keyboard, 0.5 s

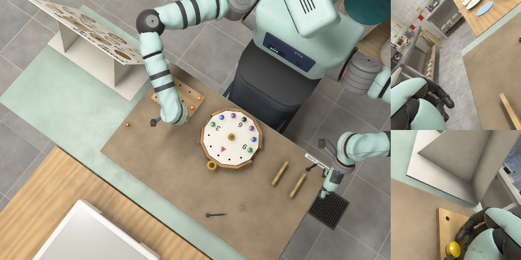R -95 1270 423, 0 100 0, -29 0 96, 15, tips 14 20 90, 15 58 92, 6 36 63. L 427 1147 107, 0 100 0, 27 0 96, 24, tips 14 -14 90, 13 -65 92, 5 -36 62. Base. Camera 1289, 1 97 24, 100 -1 0

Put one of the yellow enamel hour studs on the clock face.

R> x10 thumb 1 3 0 index 1 -6 0
